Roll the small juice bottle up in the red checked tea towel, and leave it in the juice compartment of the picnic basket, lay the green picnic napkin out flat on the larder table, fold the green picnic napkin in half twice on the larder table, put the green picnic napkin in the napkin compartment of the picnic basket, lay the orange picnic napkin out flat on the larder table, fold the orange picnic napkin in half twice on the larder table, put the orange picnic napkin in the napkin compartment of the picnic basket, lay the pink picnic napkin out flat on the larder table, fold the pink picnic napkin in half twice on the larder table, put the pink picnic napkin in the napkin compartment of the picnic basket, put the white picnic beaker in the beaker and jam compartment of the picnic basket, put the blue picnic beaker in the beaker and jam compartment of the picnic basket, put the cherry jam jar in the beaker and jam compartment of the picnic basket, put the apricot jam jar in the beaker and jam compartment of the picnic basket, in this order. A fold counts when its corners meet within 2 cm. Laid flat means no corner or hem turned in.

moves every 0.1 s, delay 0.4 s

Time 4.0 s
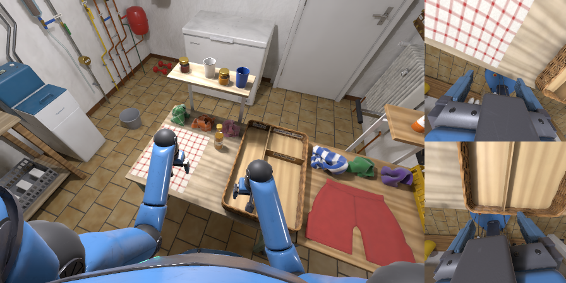C553 R537686319500600500599500489094e554653245 L460685350500600500599500489094e450650274 E506554

hold
B501503499
B504511495
B509521489
B513531484
B516540481
B520548477
B523553474
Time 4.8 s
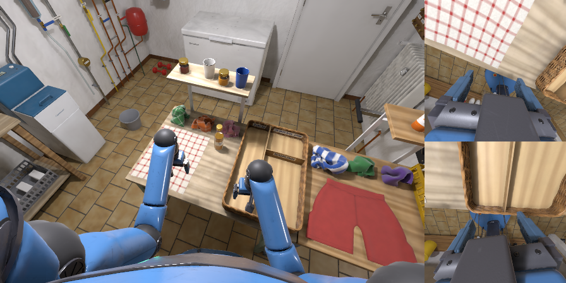C553 R536686319500600500599500489094e553653245 L459685351500600501599501489094e449650274 E506554

B524557472
B524559471
B525559470
B524557471
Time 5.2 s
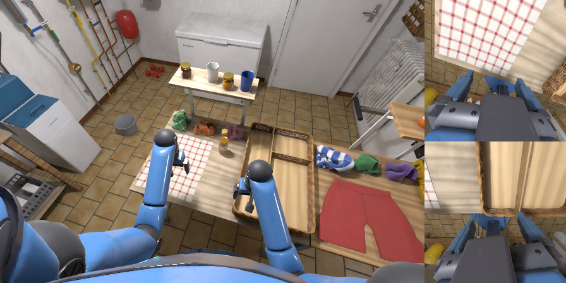C553 R537686319500600500599500489094e557653244 L460685350500600501599500489094e452650272 E506554

B522553473
B520548476
B517541480
B513532484
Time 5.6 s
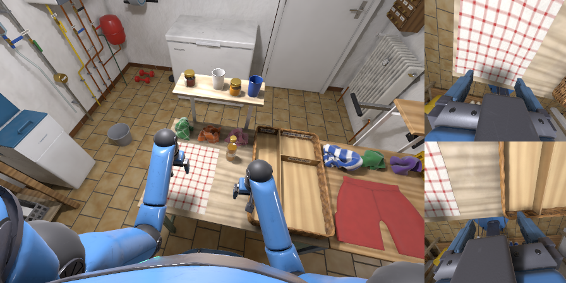C553 R537686319500600500599500489094e557653244 L460685350500600500599500489094e453650272 E506554

B509523489
B505513494
hold
hold
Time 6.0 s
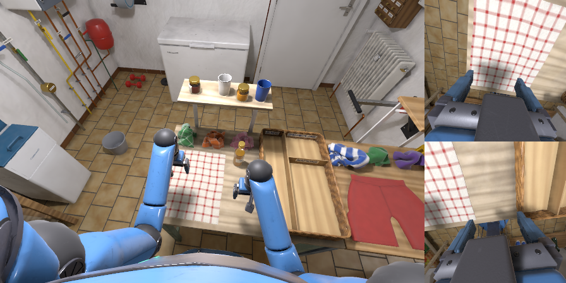C554 R537686318500600500599500489094e557653244 L461686350500600500599500489094e453650272 E506554

L503499499
L503500500501501500500
L505502503503502498500
L509504505505504496500
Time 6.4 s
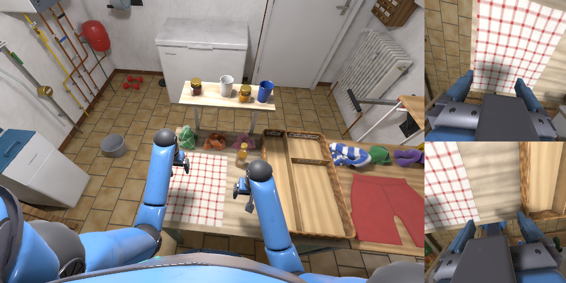C553 R537686319500600500599500489094e554653245 L460685350500600500599500489094e450650274 E506554

L515505507507506495500
L520506508509508495500
L525508509511509494500
L528508511512510493500
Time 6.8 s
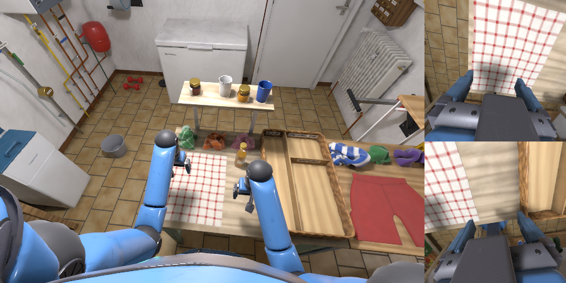C553 R537686319500600500599500489094e554653245 L462686351502600503599498486094e450651273 E506554

L527508511511510492500
L526508510511510493500
L526507510512510493500
L527506510512510492500
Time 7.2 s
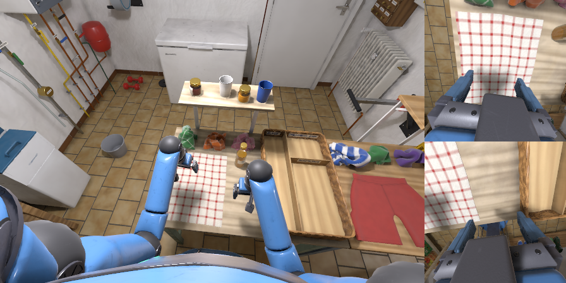C553 R536686319500600500599500489094e554653245 L472689355512598517596493473094e450651270 E506554

L527506509512509492500
L527505509512509493500
L526506509511510493500
L526506510511510493500
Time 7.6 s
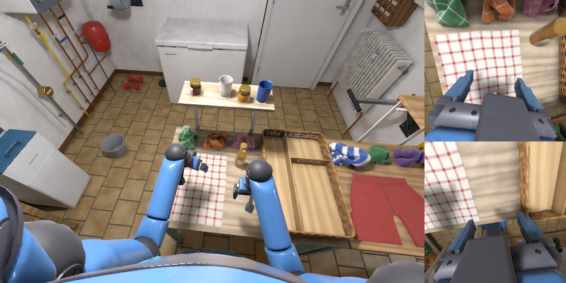C553 R537686319500600500599500489094e554653245 L484692359526592530590488457094e450652265 E506554

L527506510512509492500
L527506509512510492500
L527506507512510493500
L526506508512510493500
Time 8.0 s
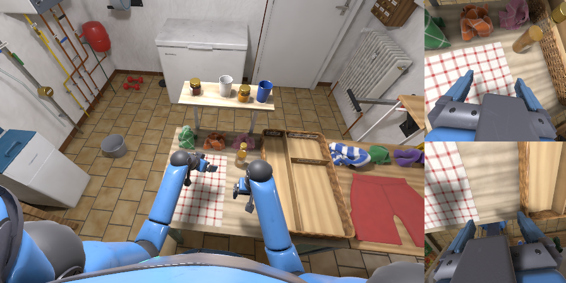C553 R537686319500600500599500489094e554653245 L496695364541582540581488443094e450652263 E506554

L526506508511510493500
L527505509511510492500
L526505508511509492500
L523505507511508494500
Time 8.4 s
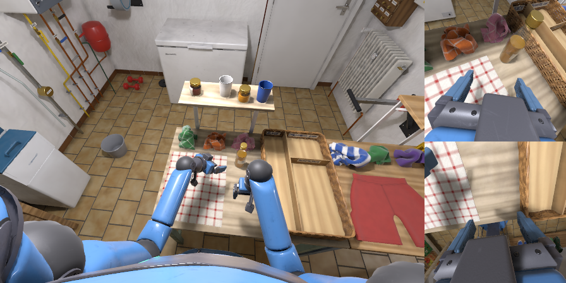C553 R537686319500600500599500489094e554653245 L508698367556569546570491429094e450652264 E506554

L518503506509507495500
L513502504506505496500
L508501502503503498500
hold
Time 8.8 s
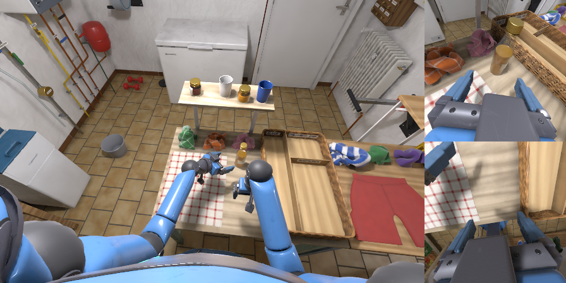C553 R537686319500600500599500489094e554653245 L520701371570554547558496419094e452651269 E506554

L501500500
L500500500
hold
hold
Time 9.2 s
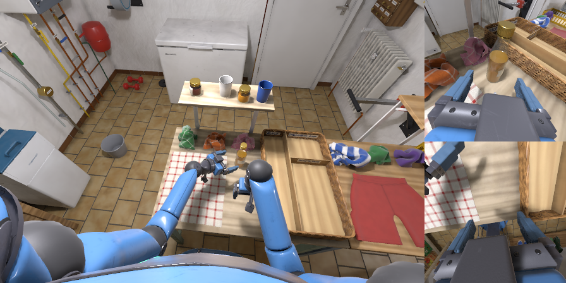C553 R537686319500600500599500489094e554653245 L525702372575547547553500415094e454650273 E506554

hold
L500500500
L501501501
L505502503
L509503505
L512505508
L515506511
L518507512
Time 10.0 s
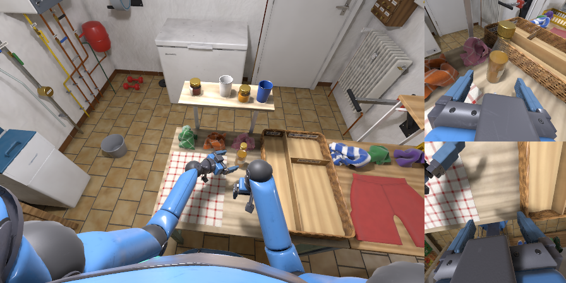C553 R537686319500600500599500489094e554653245 L525702373575547547553500415094e454650274 E506554

L519507512
L518507512
L517507511
L514505509
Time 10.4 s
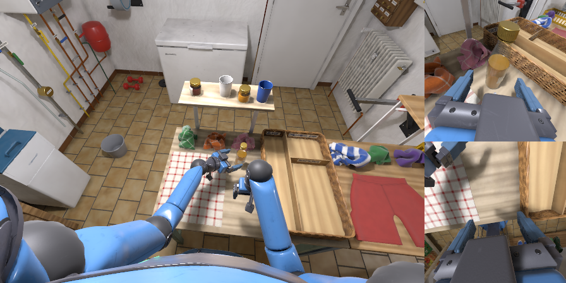C553 R537686319500600500599500489094e554653245 L531705377575547546553500415094e458649280 E506554

L510503507
L506502504
hold
hold
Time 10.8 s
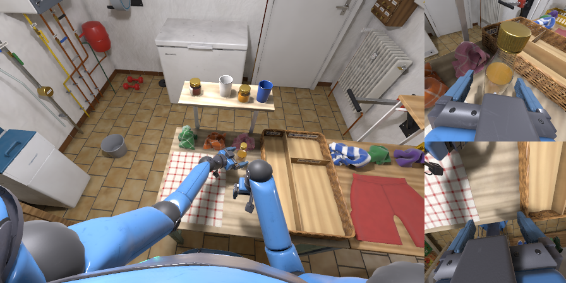C553 R537686319500600500599500489094e554653245 L539708382575547546553500415094e464644289 E506554

hold
hold
L500500500500500500492
hold
hold
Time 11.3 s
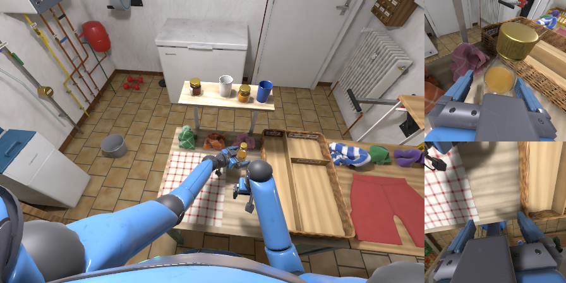C553 R537686319500600500599500489094e554653245 L542708383575547546553500415094e467642294 E506554

hold
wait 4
L500500500500500500492
hold
L500500500500500500492
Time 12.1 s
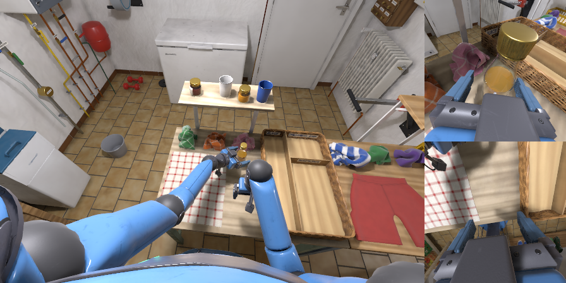C553 R537686319500600500599500489094e554653245 L542708383575547546553500415086e467641294 E506554

hold
L500499500501500500492
hold
L499500500500500500492
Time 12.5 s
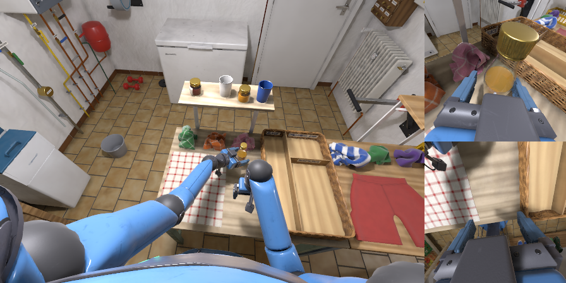C553 R537686319500600500599500489094e554653245 L542709383575547546553500415071e467641294 E506554

hold
L500500500500500500492
L500500500
hold
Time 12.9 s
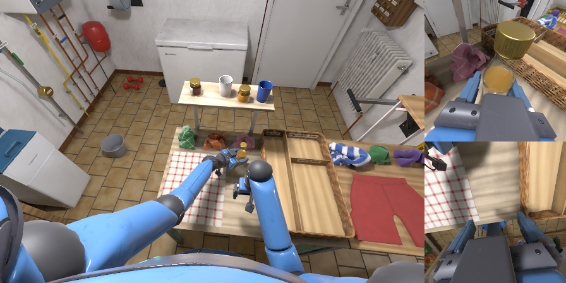C553 R537686319500600500599500489094e554653245 L542708383575547547553501415057e467641294 E506554

hold
L499499500
L498497500
L496490498
L493482495
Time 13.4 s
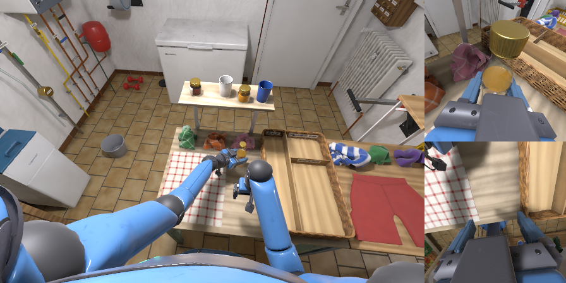C553 R537686319500600500599500489094e554653245 L542708383575547547553500415056e467642294 E506554

L490476491500501500500
L488471489500501500500
L484474486499502503500
L481482485498504506500
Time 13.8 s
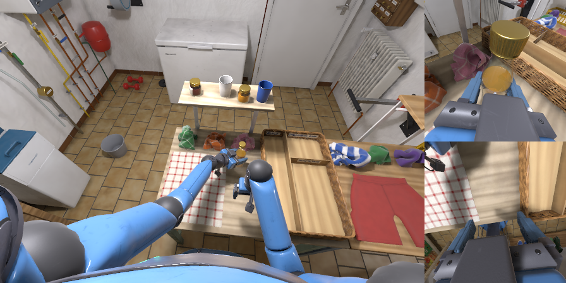C554 R536686318500600500599500489094e554653244 L540706382575547547553500415056e464644289 E506554

L478491484497505509500
L476497482496507512500
L474501481496508514500
L474502480496508514500
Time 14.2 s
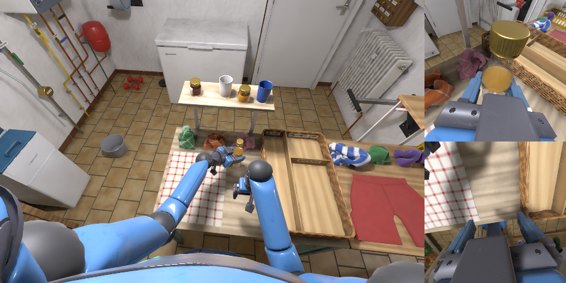C553 R537686319500600500599500489094e554653245 L535697378574550545551501414056e459648281 E506554

L475503479495507513500
L475503481495507513500
L475503481495508514500
L474503481495508515500
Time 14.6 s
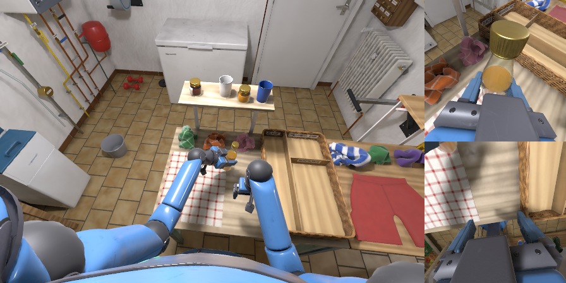C553 R537686319500600500599500489094e554653244 L524695371568565535542505409056e455650276 E506554

L472503481495508515500
L472503479495509514500
L473502478495509514500
L473502479495508515500
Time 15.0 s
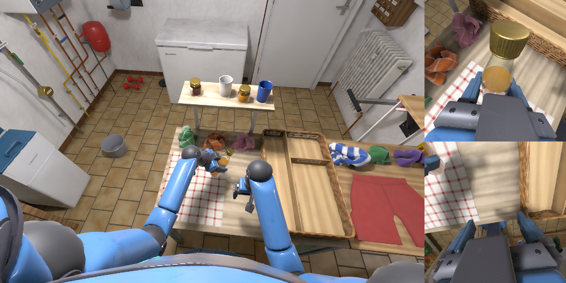C553 R537686319500600500599500489094e554653245 L512697362555580523531506405056e454650273 E506554

L473503481495508515500
L475505482496508515500
L478507485497507515500
L480509488498506515500
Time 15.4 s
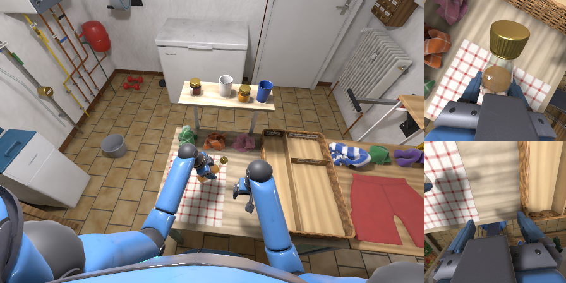C553 R537686319500600500599500489094e554653245 L500699354538592511518504402056e453651271 E506554

L482512490498505515500
L484515491499505516500
L484516492500505517500
L484515492500505517500
